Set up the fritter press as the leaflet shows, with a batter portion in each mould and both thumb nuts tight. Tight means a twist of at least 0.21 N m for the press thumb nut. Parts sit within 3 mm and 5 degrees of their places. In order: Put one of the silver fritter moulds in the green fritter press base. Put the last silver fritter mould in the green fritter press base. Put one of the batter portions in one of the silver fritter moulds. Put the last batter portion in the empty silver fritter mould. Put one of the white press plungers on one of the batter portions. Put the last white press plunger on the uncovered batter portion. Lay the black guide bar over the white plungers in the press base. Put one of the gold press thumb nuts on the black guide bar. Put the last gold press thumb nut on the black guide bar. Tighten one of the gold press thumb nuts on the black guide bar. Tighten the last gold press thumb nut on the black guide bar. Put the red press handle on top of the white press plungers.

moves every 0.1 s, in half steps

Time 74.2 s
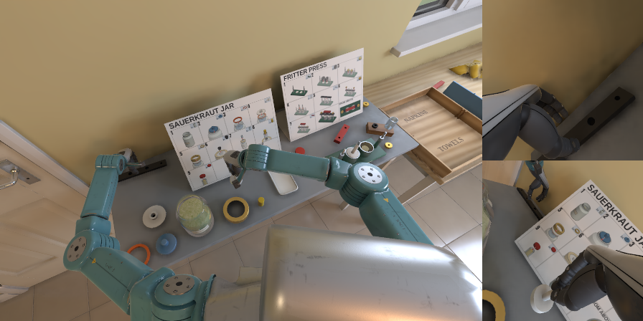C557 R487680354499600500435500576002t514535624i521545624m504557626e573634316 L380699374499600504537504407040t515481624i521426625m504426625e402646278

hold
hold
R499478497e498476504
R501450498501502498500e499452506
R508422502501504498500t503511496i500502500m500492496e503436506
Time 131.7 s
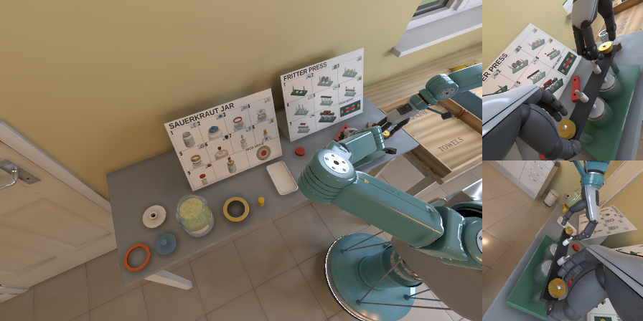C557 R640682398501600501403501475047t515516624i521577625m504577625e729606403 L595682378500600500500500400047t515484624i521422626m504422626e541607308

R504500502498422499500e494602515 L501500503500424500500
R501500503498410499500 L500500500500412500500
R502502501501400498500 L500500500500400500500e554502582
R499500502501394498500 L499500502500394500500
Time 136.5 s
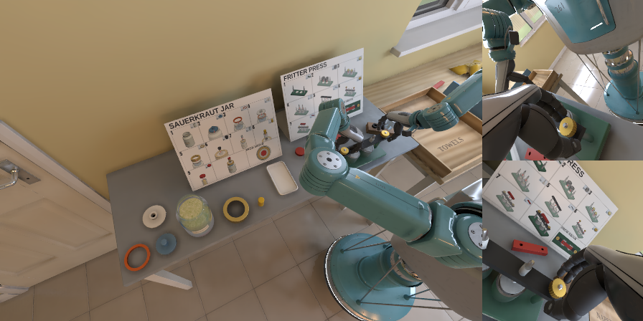C557 R640682398501600501467499594047t515515624i522577626m504577626e707607403 L594682378499600499400499493046t516483624i521421625m503423626e544620318

R502498496500398500500i499501500 L500498500501398498500i500501500
R501498498500408500500 L502498501501406498500
R500498500500418500500t500501500e568492495 L502500501501418498500e494442468
R501500503500430500500 L500498500501432498500
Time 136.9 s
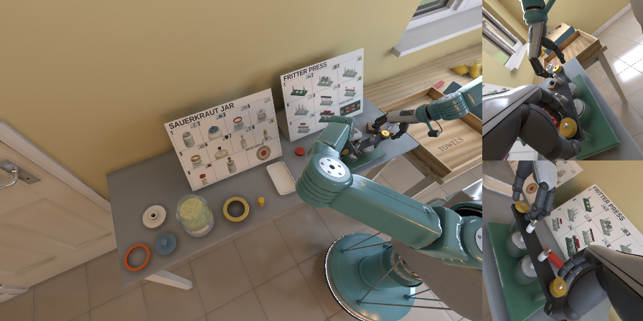C557 R640682397501600502416500555047t515516624i521577626m504577626e724605403 L594682378500600499425499434047t515484624i521422625m504422625e540610307

R502500501497440501500 L501498498501442498500
R500500500497446501500e515476492 L502500496500446500500e512462499
R500498500498448499500e497458487 L501500498500448500500e498494495
R500500500500452500500 L500500500500450500500
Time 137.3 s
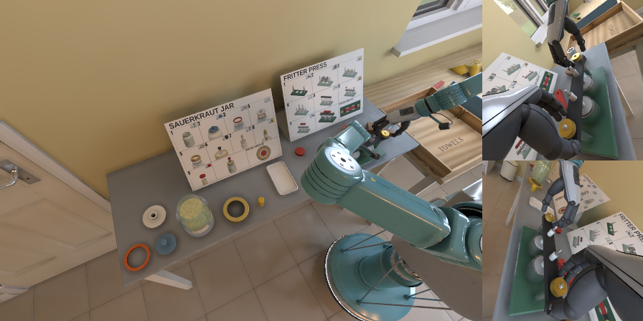C557 R640682397501600501402501518046t515516624i521577626m504577626e727600401 L594682377500600499456500410047t515484624i521422625m504422625e541602306

R501500503500454500500 L499500502500452500500
R501500503500456500500e494496499 L501498503500454500500
R499498502500456500500e519542512 L499500502500454500500
R500502500501446498500e527592521 L499500502500446500500
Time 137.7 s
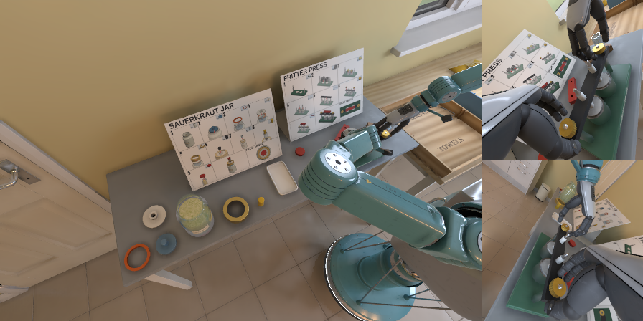C557 R640682397500600501401501485046t515516624i521577626m504577626e727600401 L594682378500600499489499401047t515484624i521422625m504422625e541606307

R502500501501432498500e519608521 L501500503500432500500
R504500502498420499500e496604516 L502500501500422500500
R502500501498410499500 L501500503500412500500
R500502500500400500500 L502500501500400500500
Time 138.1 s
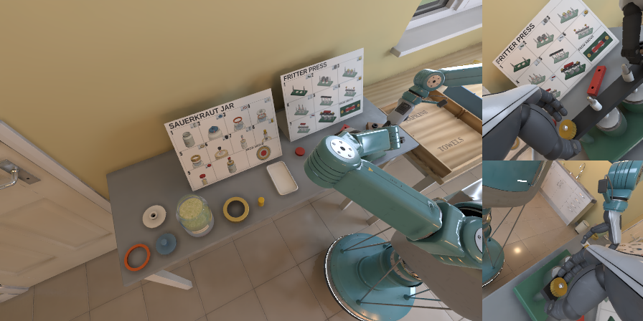C557 R641682398501600501427501432046t515516624i521577626m504577626e726620405 L594682378501600500547499412047t515484624i521422625m504422625e546607317

R499500502500394500500 L500502500500394500500
R499500502501392498500t500502500i500497500m500497500e399514500 L500502500499394502500t500498500i500502500m500502500e565512579
R497500501502392496500t500508500i500492500m500492500 L500502500499394502500t500492500i500507500m500508500
R497500501502396496500t500512500i500488500m500488500e397498485 L503500499499398502500t500488500i500511500m500512500e565500556
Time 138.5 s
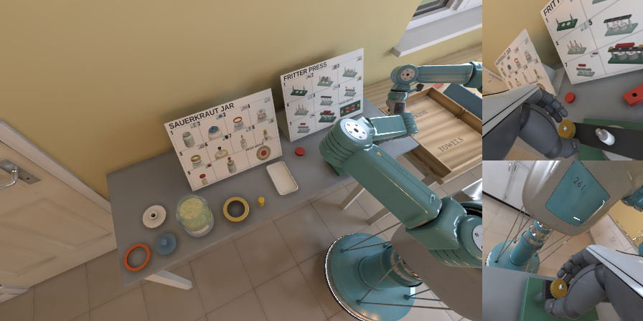C557 R641682398500600500497500400037t515521624i521572626m504572626e707625405 L594682378501600501596500471037t515479624i521427625m504427625e558611333

R497502501501432498500t500511500i500487500m500487500 L503500499497432501500t500489500i500511500m500512500
R499500502503474499500t500511500i500488500m500488500 Lt500490500i500511500m500512500e519488512
Rt500504500i500497499m500499499 L501500498500496500500t500495500i500504500m500501500
R501502503504500497500t501509497i499492497m501498498 Lt501487496i500507497m500504497
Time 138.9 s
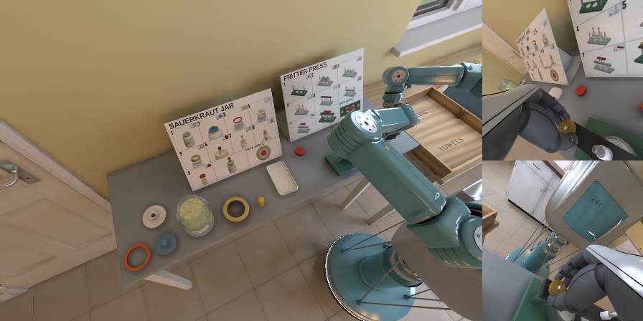C557 R640682398500600500518500402023t515527625i521566626m503565626e699625403 L594681378500600501600500491023t516473625i521435626m504434626e564609337

Rt502521492i499485494m501494496 Lt502476490i499514494m500508495
Rt503528488i499479492m501490495 Lt502474490i499516494m500509496
Lt500483494i499511496m500507497
R501500503502520501500t503529489i498478492m501488496 L500500500500520500500t500479493i499514496m500508497
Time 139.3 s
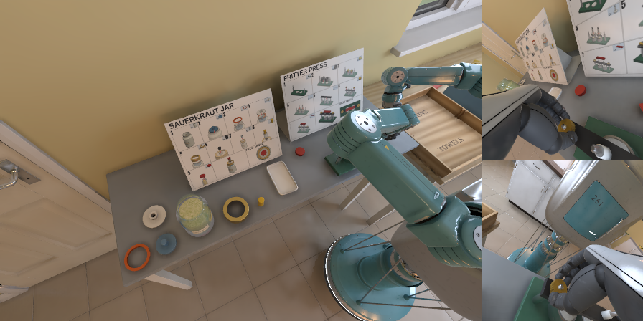C557 R640682398501600501516501401020t515530624i522565625m504565625e698625403 L594682378500600500599500489021t517471624i521435625m504435625e564609337

R504500502502560501500t503528489 L498500499500560500500t501476491i499516495m501509497
R502500501501592503500e589496515 L499500497500592500500t501474490i500516494m501509496e452478453
R502500501501606503500 L498500499500604500500
R501500503502610501500e602484503 L498500499500608500500
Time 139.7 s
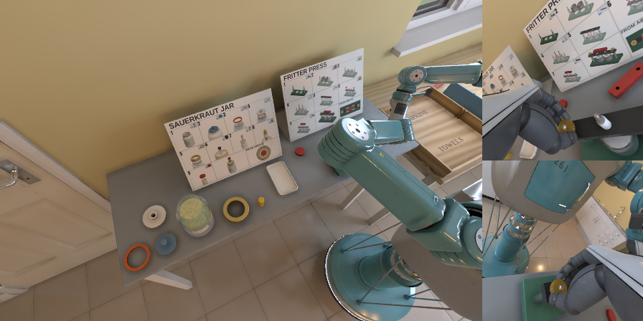C557 R640682397501600501453501412021t514529624i520565626m504565626e714624405 L594682378500600500573500431020t517471624i522437624m504435625e555606329

R501500503500610500500 L498500499500608500500
R501500503499602502500e576468492 L498498499500602500500e444494417
R501502503501590503500 L497498501500592500500
R502502505501582503500e532442490 L497498501500582500500e466492440
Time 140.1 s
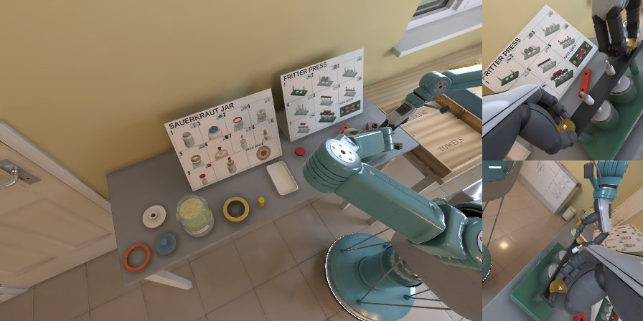C557 R640682397501600501407501464021t515529624i520565626m504564625e730618404 L595682377500600499510499401020t517470624i522436624m504435625e544605313

R503502504501576503500 L496500500501574498500
R504502502500570500500e509460491 L496500503501570498500e493478469
R504502502500566500500e508494497 L496500503500568500500e508456488
R504502502500562500500 L496500503500562500500
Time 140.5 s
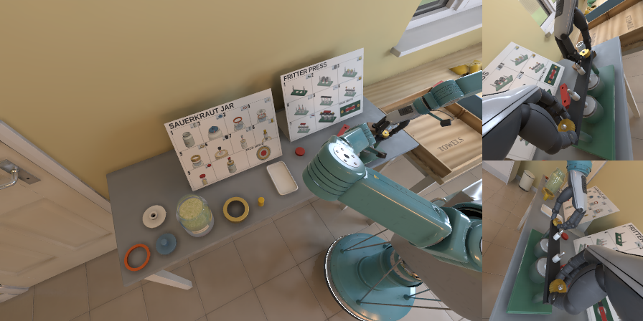C557 R640682397500600501401500513021t516530624i520566626m504564626e732610403 L595682377500600499460499408020t517470624i522436624m504435624e542600307

R504502502500556500500 L495498504502554501500
R502502501500550500500 L495498506503548499500e491518495
R502502501500548500500 L496500507503546499500e474560489
R502502501500548500500 L497500505501548498500e472580488
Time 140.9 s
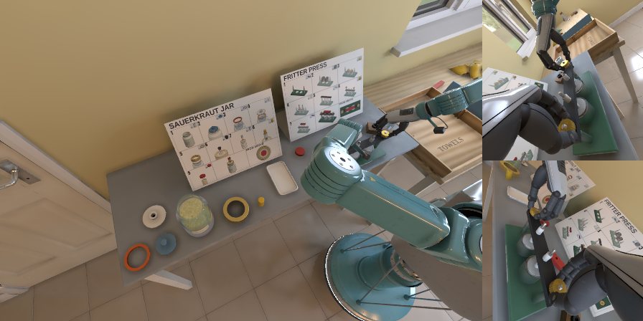C557 R640682397500600501412500548021t516529624i520566626m504564626e730613404 L594682377500600499431500428020t518470624i522436624m504435624e541603307

R502502501500562500500 L497500505500562500500t498474490i498515495m500508497e481590502
R502502501500582500500 L496498507502582501500
R501502503500596500500 L496500507503596499500
R501502503502604501500e402510501 L496500507501604498500
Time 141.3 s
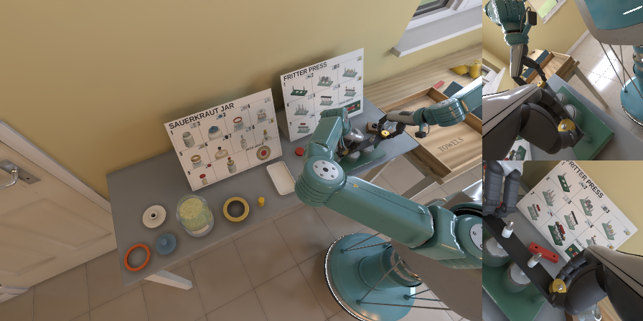C557 R639682397500600500455499589020t516529624i520565626m504564625e718616405 L594682377500600499402500480020t517470624i521436624m504435624e540618311

R501502503502606501500 L498500508501606498500
R501502503500606500500e399506486 L500500509501608498500e556516583
R501502503500606500500e401476478 L500500509502608501500e566506586
R501502503500606500500e411468472 L502500510502608501500e570498579
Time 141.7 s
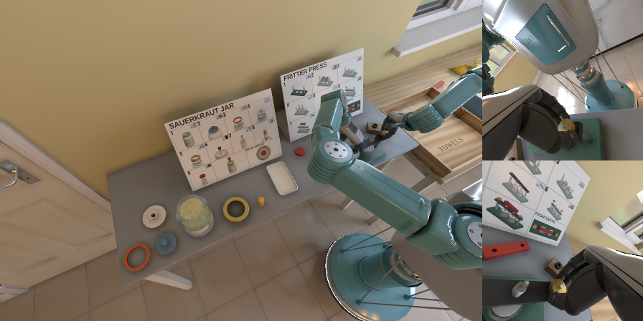C557 R639682398500600501532499595020t516529624i520565626m504563625e697615403 L593682377500600499417500556019t517469624i521435625m504435625e551622327

R501502503502584501500t501515496i500488497m500495498 L503500508500584500500t498487496i500508498m500505499e561490561
R501502503500544500500t501500500i500501500m500500501 L503500508500544500500t500501500i500501500m500501500
Rt500499500m500501500 L503500506t500501500i500499500m500499500
R502502501500500500500i500502500m500502500 Lt499502500i499499500
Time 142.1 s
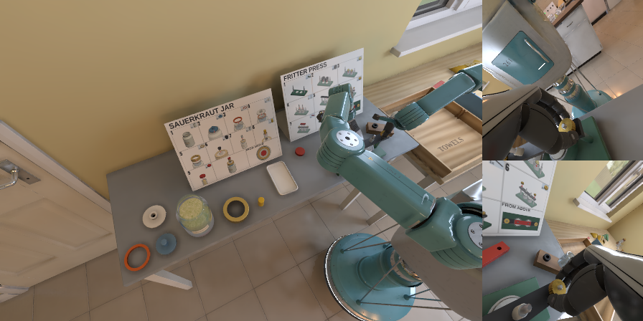C557 R640682398500600501558499582024t515526624i520567626m504564626e690614400 L594682377500600499436501577023t519471624i521433625m504433625e559621335

R502502501500476500500t500499500i500502500m500502500 L503500504502478501500t499502500i499499500m500498500
R502500501500440500500t500498500i500503500m500503500 L501500503502440501500t499503500i500498500m500497500
R500500500501414498500t500493500i500507500m500509500e552474513 L500500500500412500500t498510500i500492500m500492500
R501498498501404498500t500489500i500510500m500511500 L498500499500404500500t498511500i500488499m500491500e441492431
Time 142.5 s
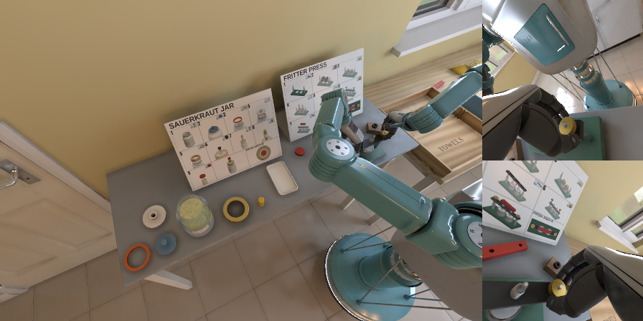C557 R640682398501600502515498599035t515521624i520572626m504571626e696611402 L594682378499600500409500541036t517478624i521427625m504428625e552621328

R501498498500402500500i501507500 L500498500500404500500
R501498498498404499500t500496500e588484512 L500498500501404498500i500498500e452482428
R501500498498404499500 L501500498501402498500t499501500
R501500498498404499500t500501500m500501499e591490502 L501498498501402498500
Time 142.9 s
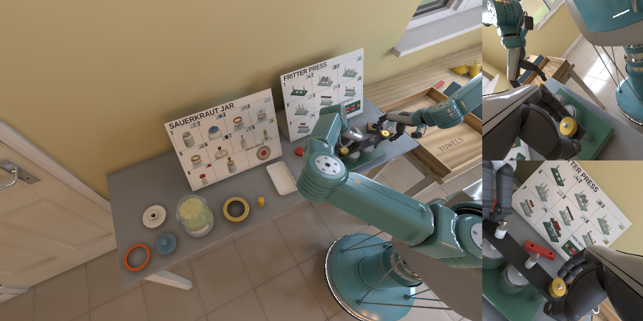C557 R640682397501600501447500585047t516515624i521577626m504577626e713608404 L594682378499600499404499471046t516484624i521422625m504423625e542618313

R502498501499412502500 L503498499501412498500e481454450
R502498501499426502500 L502498501501426498500
R502496501499436502500e531494496 L502498501500436500500e510432489
R502502501498442499500 L499504497500440500500
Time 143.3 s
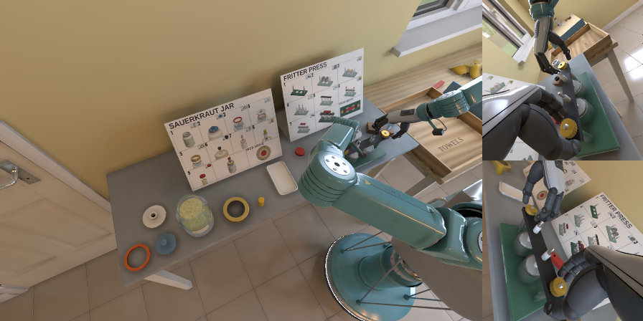C557 R640682397500600501411500545047t516516624i521577626m504578625e726605403 L594682378500600500433499426046t515484624i521422625m504423625e540607306

R500500504498444499500 L500500500500444500500e510462498
R500500500498446499500e501464489 L503500499498446499500e492512494
R499498497500446500500 L500500500500446500500e484542492
R497498501502462501500 L497498501503462499500
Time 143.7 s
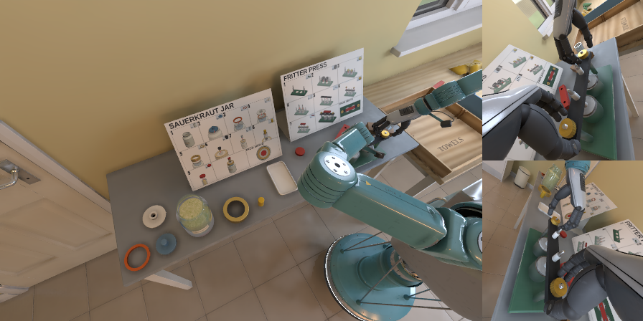C557 R640682397500600501400500508047t515516624i521577626m504578625e727599401 L594682378500600499465499406046t515484624i521422625m504423625e540606305

Re493486496 L499498502503482499500
hold
hold
R498498499497498501500t500501500i500497499 L501500498m500501500
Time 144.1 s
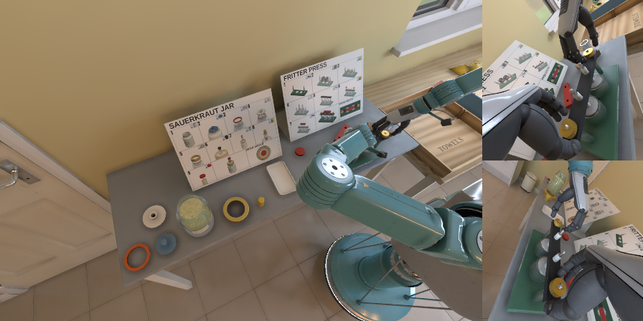C557 R640682397500600501400500505047t515516624i521577626m504578625e726597400 L594682378500600500469500405046t515484624i521422625m504423625e539607305

R496498498t500507500i500492499m500494500e507512504 L504500497t500494500i500506500m500506500
R498500499497500501500t500512500i500487500m500489500e507512504 Lt500489500i500511500m500512500
Rt500512500i500489500m500489500 Lt500489500i500512500m500512500
Rt500511500i500489500m500488500 Lt500490500i500512500m500512500
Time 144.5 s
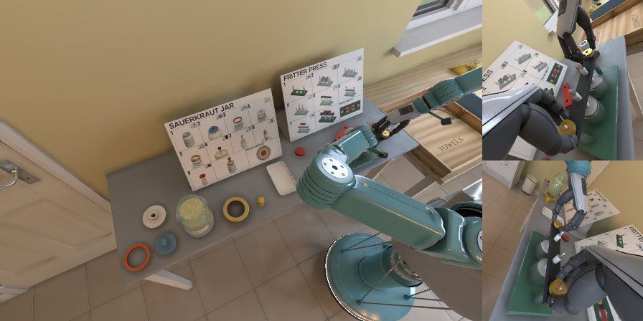C557 R640682397499600499400499504025t516526625i521566626m504567625e727598401 L595682377500600500469500405025t516474624i521434625m504434625e539607305

Rt500505500i500498499m500495500 Lt500491500m500505500
R500500500500504500500t501509497i499492497m500500499 L500502500498504499500t500497499i500503499m501502499
R501502498499522497500t502521492i499485494m500497497e509516505 L499502497497524501500t501485495i499510496m501505497
R500502500499542497500t502521492i499484494e513538509 L499502497499544502500t502474490i499517493m501509495e504478500
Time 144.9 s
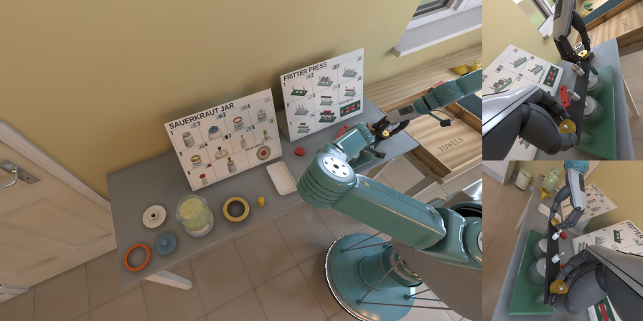C557 R640682397501600499401501515021t515529624i521564625m504566624e728600401 L595682377500600499458499409022t516472624i521435625m504435625e540606305

R499500502500554500500t502521493i499483495m501493498 L501502498500552500500t502473490i499519493m500510496
R499498502502558501500t503522493i499482495m501492498 L500500500500556500500t502472489i499521492m500512495
R499498502502564501500t503525491i499480493m501491497 L502500501500562500500e487564500
R499500502502570501500t504528489i499479492m500490496 L502500501500570500500e487592507
